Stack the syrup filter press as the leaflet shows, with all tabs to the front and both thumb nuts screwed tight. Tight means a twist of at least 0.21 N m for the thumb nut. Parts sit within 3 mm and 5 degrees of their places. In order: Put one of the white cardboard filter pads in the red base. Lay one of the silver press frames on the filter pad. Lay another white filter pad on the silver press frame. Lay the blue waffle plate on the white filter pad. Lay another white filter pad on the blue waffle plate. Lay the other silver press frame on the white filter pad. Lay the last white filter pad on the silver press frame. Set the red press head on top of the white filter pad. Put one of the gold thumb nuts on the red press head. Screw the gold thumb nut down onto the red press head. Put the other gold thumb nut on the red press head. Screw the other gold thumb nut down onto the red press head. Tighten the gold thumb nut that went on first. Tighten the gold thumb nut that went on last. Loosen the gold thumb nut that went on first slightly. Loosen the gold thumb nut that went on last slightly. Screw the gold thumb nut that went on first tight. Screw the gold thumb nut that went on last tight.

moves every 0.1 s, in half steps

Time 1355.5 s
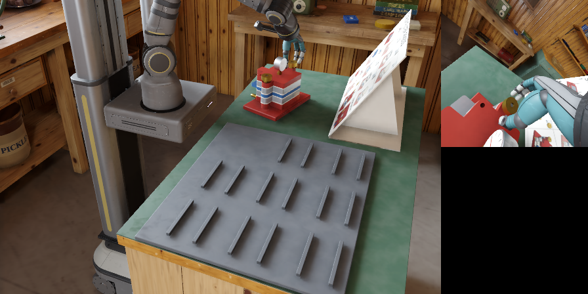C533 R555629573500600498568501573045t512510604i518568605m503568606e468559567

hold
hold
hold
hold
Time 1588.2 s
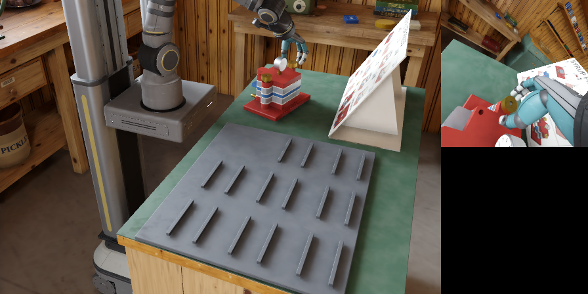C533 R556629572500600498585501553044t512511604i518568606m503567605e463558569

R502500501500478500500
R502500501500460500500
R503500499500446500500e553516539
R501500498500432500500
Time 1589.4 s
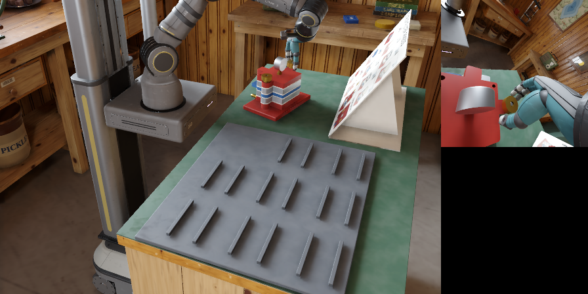C533 R556629572502600499483501598044t512511604i518568606m503567605e492571577

R498498499502460501500
R499498497500478500500
R499500497500490500500
hold
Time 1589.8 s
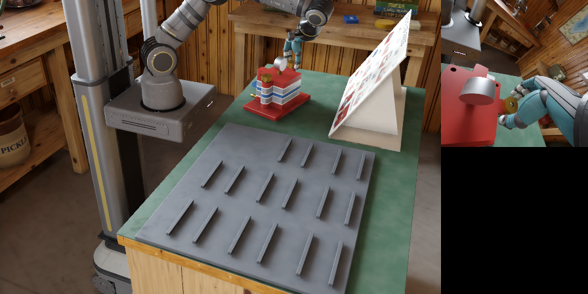C533 R555629572502600499469501595044t512511604i518568606m503567605e495574576

hold
hold
hold
hold
hold
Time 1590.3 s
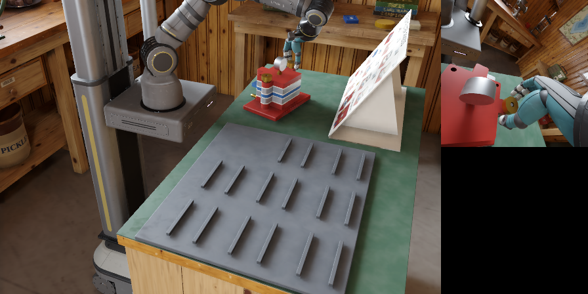C533 R555629572502600499469501595044t512511604i518568606m503567605e495574576

hold
hold
hold
hold
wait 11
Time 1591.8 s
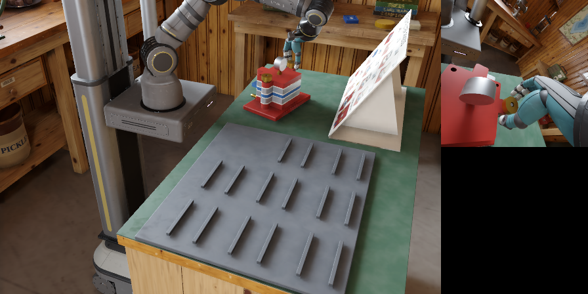C533 R555629572502600499469501595044t512511604i518568606m503567605e495574576

hold
hold
hold
hold
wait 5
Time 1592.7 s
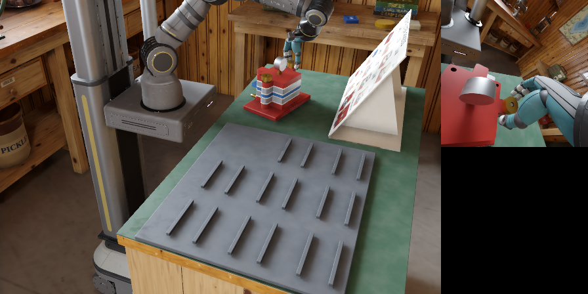C533 R555629572502600499469501595044t512511604i518568606m503567605e495574576

hold
hold
hold
hold
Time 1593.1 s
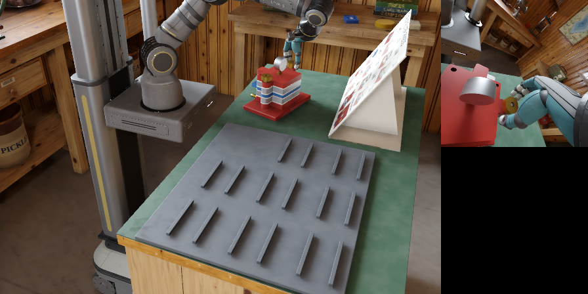C533 R555629572502600499469501595044t512511604i518568606m503567605e495574576

hold
hold
hold
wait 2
Rt500503500i499498500m500497500
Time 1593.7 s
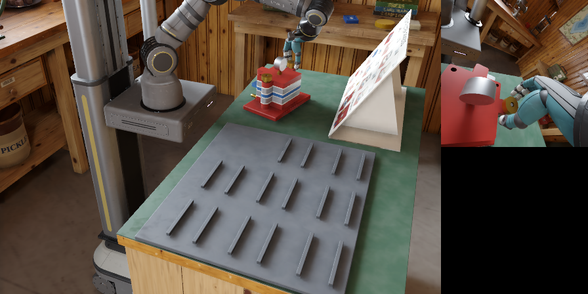C533 R555629572502600499469501595044t512511604i518568606m503567605e495574576

Rt500509500i499492500m500492500
R500498500t500513500i500488500m500488500
Rt500512500i500487500m500488500
Rt501503499i500497499m500498499
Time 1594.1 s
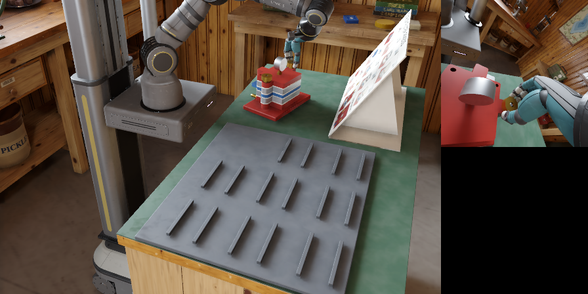C533 R555629572502600499469501595026t512519605i518558606m503557606e495574576

Rt501511497i499493498m500497498
Rt502522493i499488496m501495497
Rt502526491i499484495m501492497
R501498498500502500500t502522493i500486496m500493498
R500498500500518500500t501520494m500492498
R500496500500538500500t501522492i499484495m500491497
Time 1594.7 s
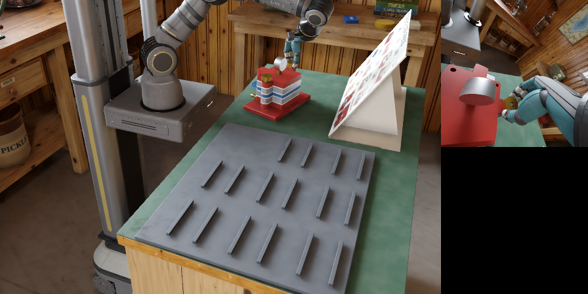C533 R555629572502600499470501595023t513522604i518558605m503558605e495574576

R498496499500538500500t501524492i499483495
Rt503527490i498482494m500490496
Rt505528489m500489496
Rt507528489
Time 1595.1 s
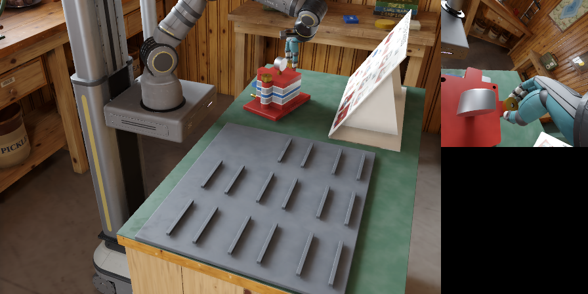C533 R555629572501600499487501599023t510522604i518557605m503558605e491571576

Rm501489496
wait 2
R503498499500522500500e488494508
R503498499500540500500
R503496499500540500500
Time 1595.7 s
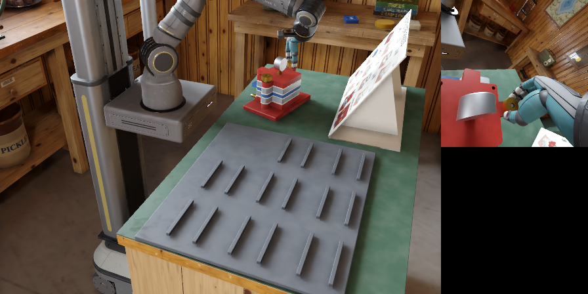C533 R555629572501600499496501600023t508522604i518557605m504558605e490570577

Rt510528489
hold
Rt513528489
hold
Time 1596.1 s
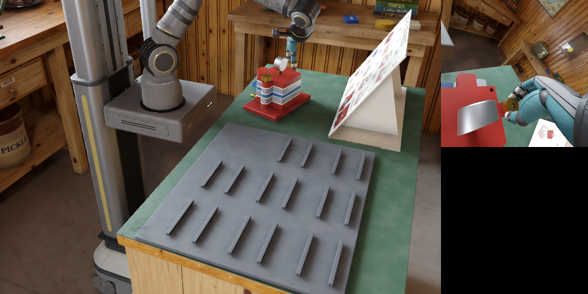C533 R555629572500600499506501600022t507522604i518556605m504558605e488569577

hold
R505498498501522498500
R505498498501538498500t513529488
R505498498501538498500
hold
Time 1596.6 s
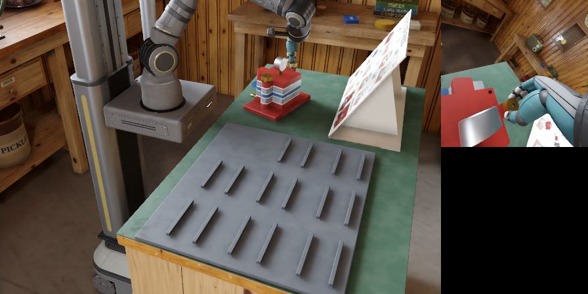C533 R554629572501600499520501598022t508522604i519555605m504559606e484567577

Rt514529488m499486495
hold
hold
Rt509515496i499492498m500493498
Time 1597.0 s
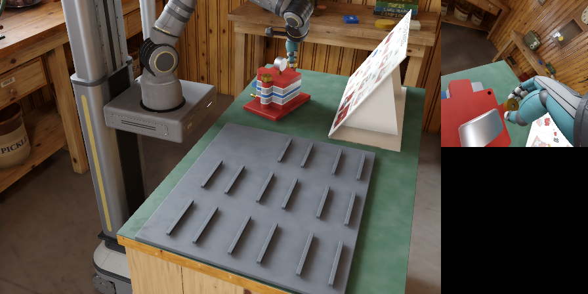C533 R554629572501600499522501597022t508522604i519555605m503559606e484566577

Rt499500500i499500500m501500500
Rt500499500i499501500m501501500
Rt500498500i499501500m501502500
R503498497t500499500i500501500m501503500
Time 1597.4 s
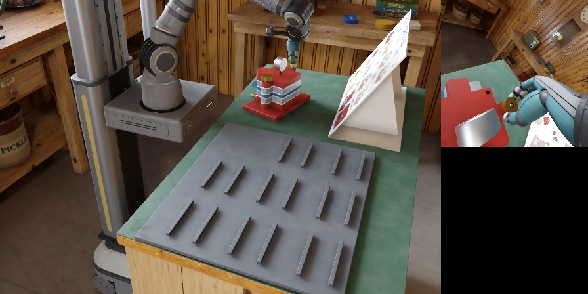C533 R555629572501600499523501597026t508520604i519558606m504560606e484566577

Rt500498500i500501500m501504500
Rt502491500i499508500m500508500
Rt503491500i499511499
Rt503493500i499508499m499504499
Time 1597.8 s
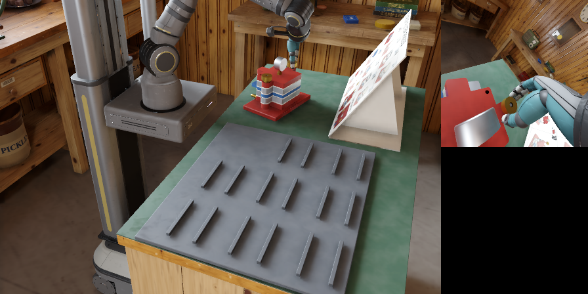C533 R556629572501600499524501597040t510513604i518565606m504567606e484566577

Rt503497500
hold
Ri500499500
hold
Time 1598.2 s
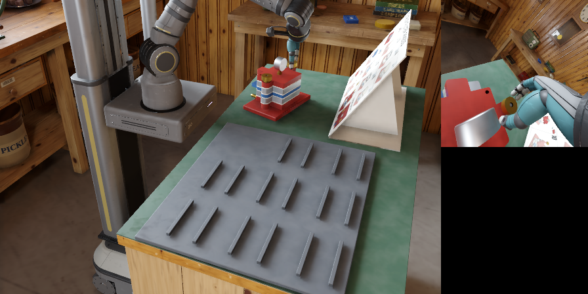C533 R556629572501600499524501597045t512511604i518568605m504568605e484566577

hold
hold
hold
hold
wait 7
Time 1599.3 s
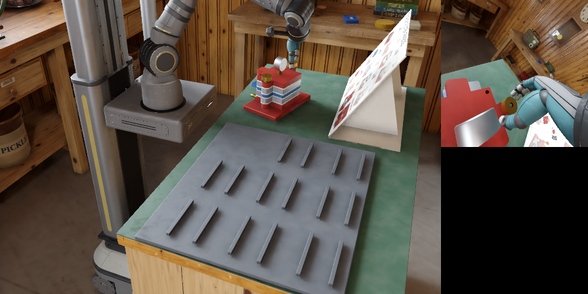C533 R556629572501600499524501597044t512510604i518567605m504568605e484566577

hold
hold
hold
hold
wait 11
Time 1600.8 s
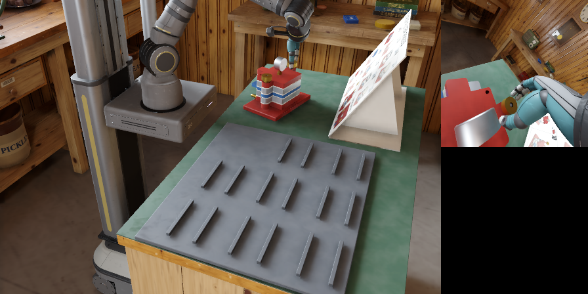C533 R556629572501600499524501597044t512510604i518567605m504568605e484566577

hold
hold
hold
hold
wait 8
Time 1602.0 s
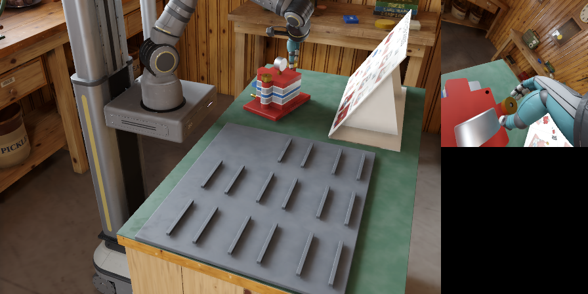C533 R556629572501600499524501597044t512510604i518567605m504568605e484566577

hold
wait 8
R501492498500504500500
R501484498500508500500
R499468497500514500500
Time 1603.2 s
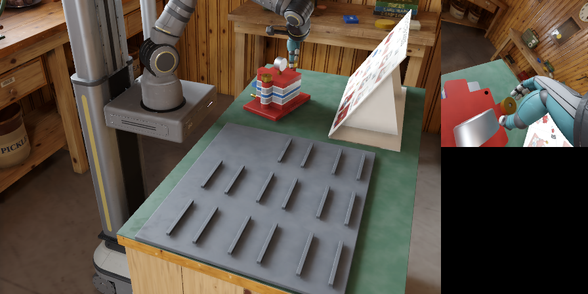C533 R556628572501600499526501597044t512510604i518567605m504568605e483566577

R499454497500518500500
R501444498500524500500
R501440498500530500500
R499440497500534500500
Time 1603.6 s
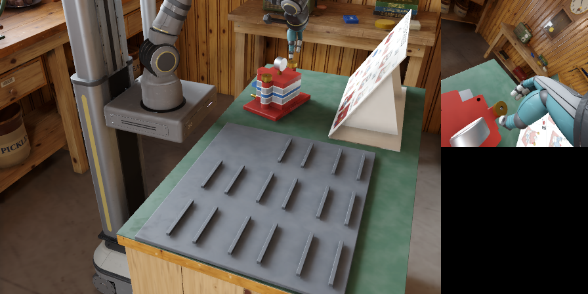C533 R556619572501600499538501592044t512510604i518567605m504568605e478563576

R494446493500534500500
R490458489500534500500
R487472481500534500500
R479484473500534500500
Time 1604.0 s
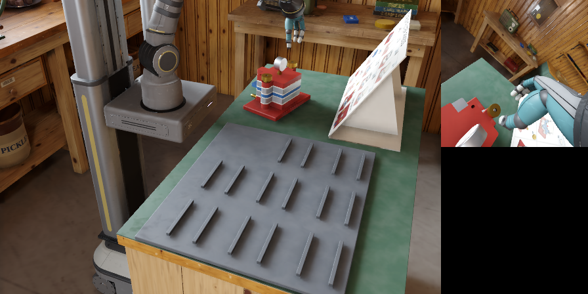C533 R554611571500600498557501582044t512510604i518567605m504568605e469560572

R471494466500534500500
R465500461500532500500
R462500457500532500500
R460500456500532500500e426502430
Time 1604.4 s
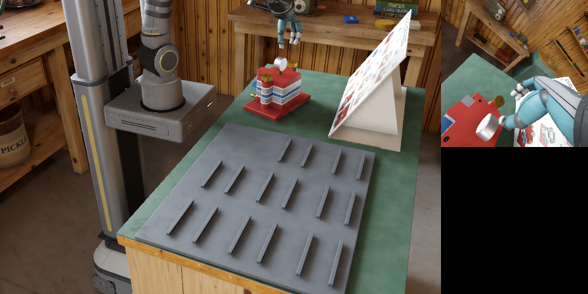C533 R549611565500600498572501570044t512510604i518567605m504568605e458558564

R459498454500534500500
R459500454500534500500
R461498454500534500500
R462498457500534500500
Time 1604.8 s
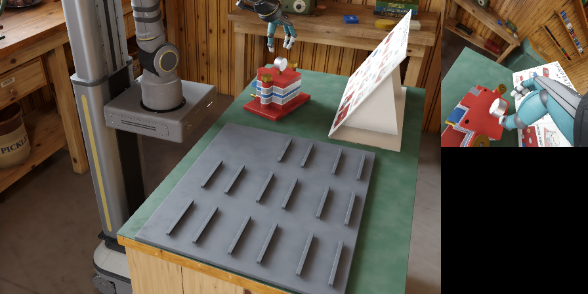C533 R542611557500600499584501554044t512510604i518567605m504568605e445559554

R464498458500534500500
R468500460499534502500
R471500461499532502500
R477502468499532502500
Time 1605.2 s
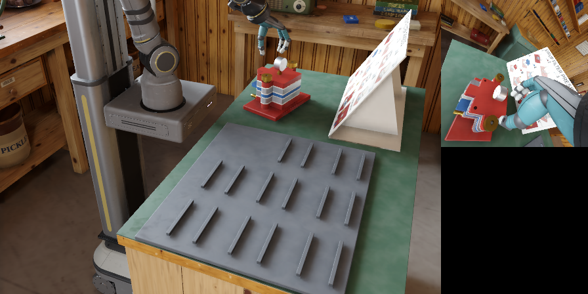C533 R536611550500600499593501536044t512510604i518567605m504568605e436561553

R481504474500534500500
R489512484500534500500
R495522491500534500500
R500532496500534500500
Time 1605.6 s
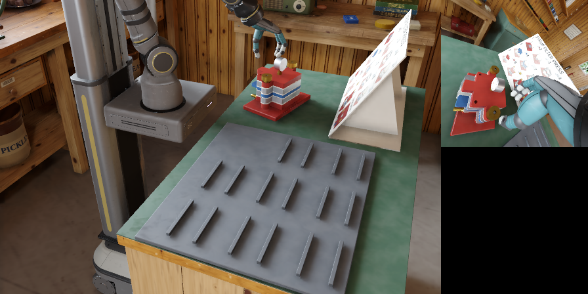C533 R534612547499600499599501516044t512510604i518567605m504568605e432562556

R501540498500532500500
R502542501500530500500
R503540499500526500500
R503534499500520500500
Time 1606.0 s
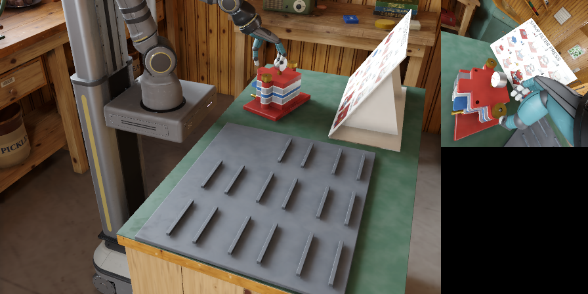C533 R534619547499600499600501498044t512510604i518567605m504568605e432561560

R501526498500514500500
R501516498
hold
hold
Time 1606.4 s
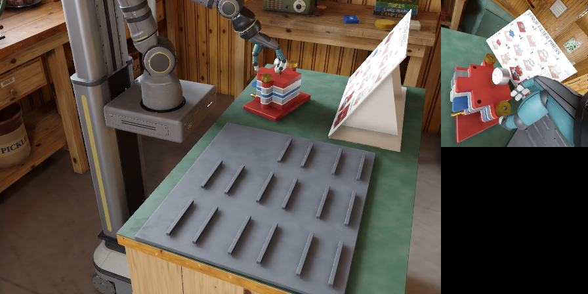C533 R534623547499600499600501492044t512510604i518567605m504568605e432561561

hold
hold
hold
hold
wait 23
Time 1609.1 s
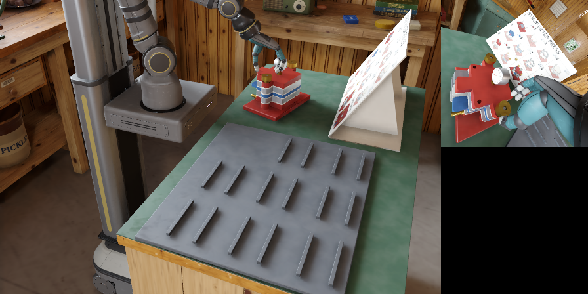C533 R534623547499600499600501492044t512510604i518567605m504568605e432561561

hold
hold
hold
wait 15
R501504498500504500500
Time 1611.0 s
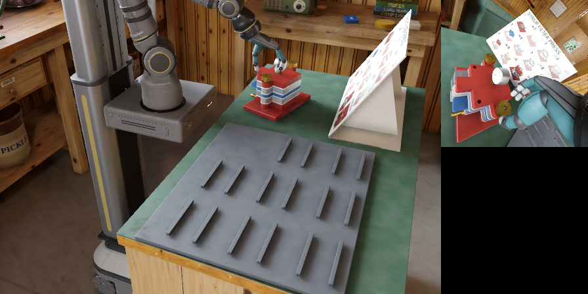C533 R534623547499600499600501492044t512510604i518567605m504568605e432561561

R500510496500506500500
R500516496500508500500
R499520497500506500500
R501520498500506500500
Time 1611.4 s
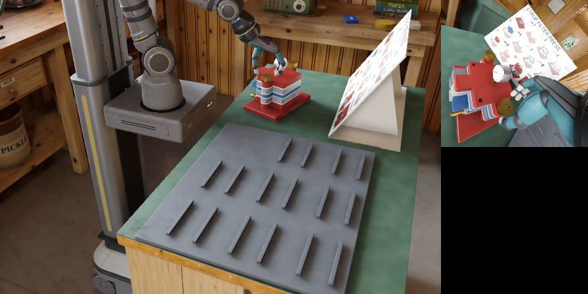C533 R534626547499600499599501488044t512510604i518567605m504568605e433561562

R501520498
R501516498
R501512498
hold
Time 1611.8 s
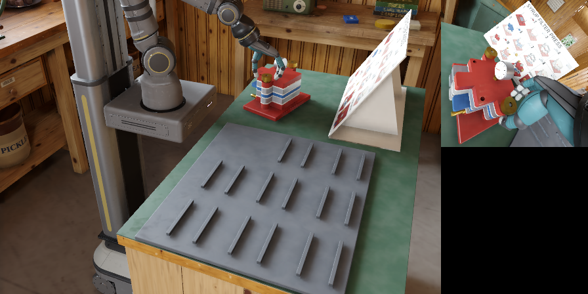C533 R534628547499600499599501486044t512510604i518567605m504568605e434560563

hold
hold
hold
R501500498
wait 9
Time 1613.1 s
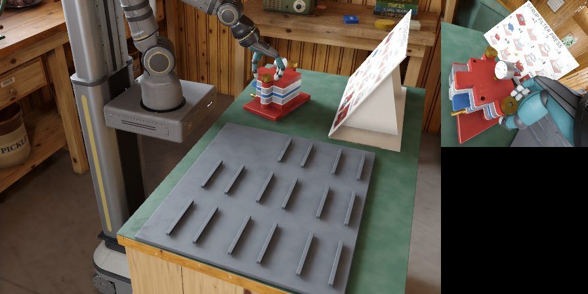C533 R534628546499600499599501486044t512510604i518567605m504568605e434560563

hold
hold
hold
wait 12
R500500500t500505500i500496500m500496500
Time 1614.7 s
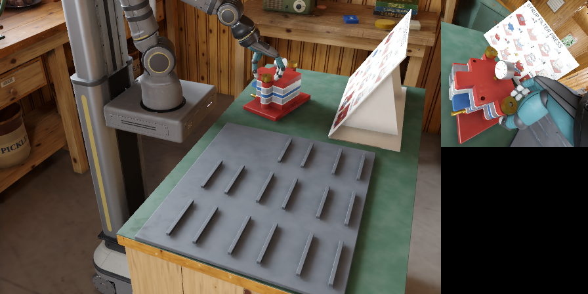C533 R534628546499600499599501486044t512510604i518567605m504568605e434560563

R500500500500504500500t500511500i500490500m500490500
R500500500500522500500t500512500i500489500m500489500
R500500500500538500500t500511500i500489500m500489500
R500500500500536500500t500501500i499500500m500501500
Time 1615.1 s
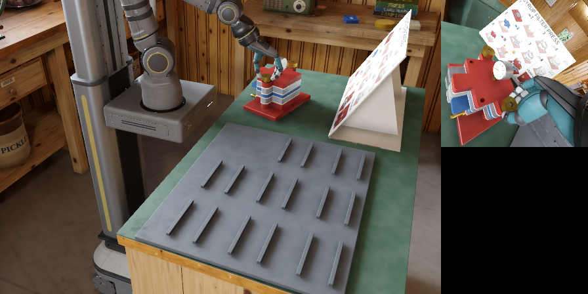C533 R534628547499600499597501476025t512520605i518559605m504558605e434560565

Rt502509497i499495498m500500499
Rt504520493i499488496m500496497
Rt504525491i499483495m500492497
Ri499483495
R501498498500504500500t505525491i499480494m500490498
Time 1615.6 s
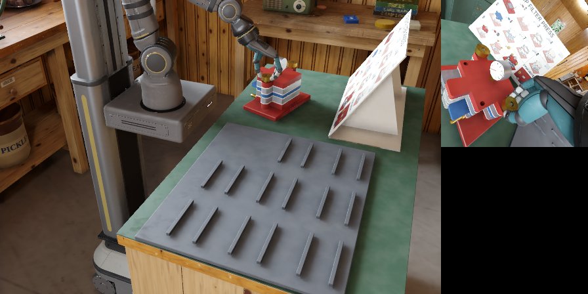C533 R534629547499600499595500468023t511523604i518559605m503559604e434560568

R501498498502522501500
R501500498502538501500m500490497
R500500500500536500500t506526490
hold
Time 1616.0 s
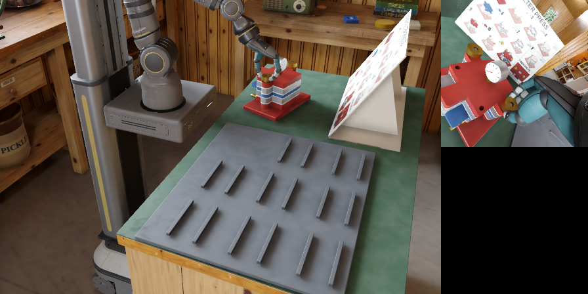C533 R534628547499600500590501456022t510523604i518558605m503557605e435560571

hold
hold
hold
R501500498502522501500
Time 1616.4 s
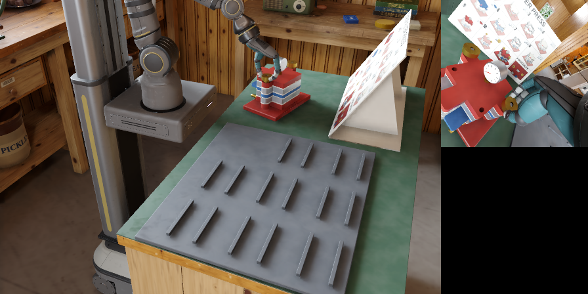C533 R534628547499600499587500451022t511523604i518558605m503557605e435560572

R501500498502544501500
R501500498500560500500
R501500498500562500500
R501500498500544500500
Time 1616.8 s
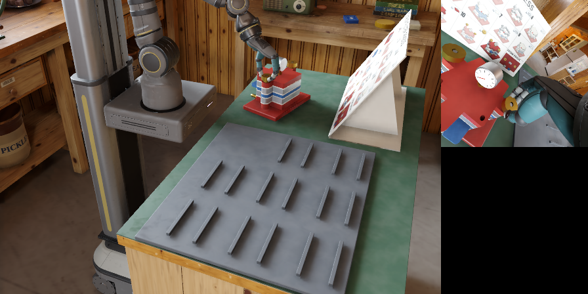C533 R534628547499600500570501428022t511523604i518558605m503557605e439559576

R501500498500524500500
Rt507526490
hold
hold
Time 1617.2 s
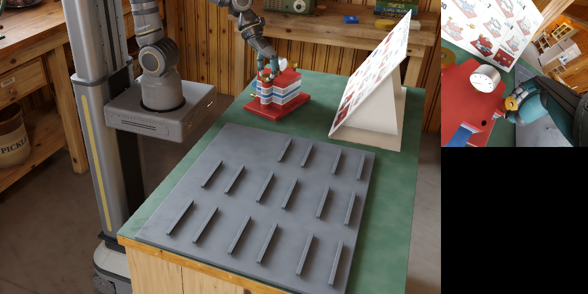C533 R534628546499600500562501421022t511523604i518558605m503557605e441559576

R499500497500522500500
R499500497500542500500
R499500497502560501500
R499500497500560500500
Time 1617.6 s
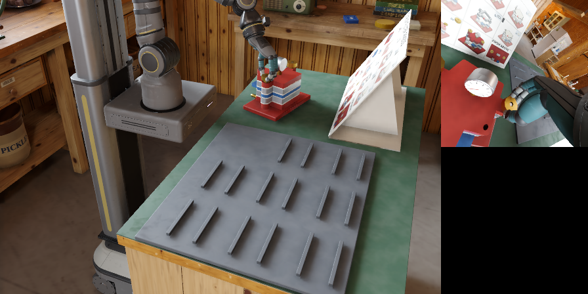C533 R534628546499600500546501411022t511523604i519558605m503557605e444558576

R499500497500544500500
Rt507527489i498481493m501492497
hold
hold
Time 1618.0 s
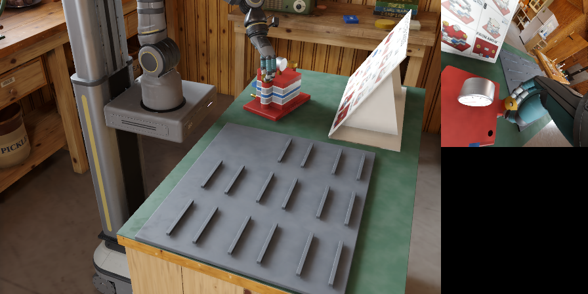C533 R534628546499600500528501404022t512522604i518558605m503557605e448558575

hold
R499500497502522501500
R502500496502544501500
R502500496500560500500
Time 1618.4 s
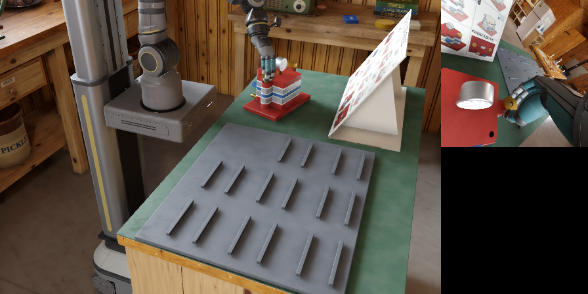C533 R534628546499600501519501402022t512522604i518558605m503557604e451558574

R502500496500562500500
R500500496500544500500
hold
hold
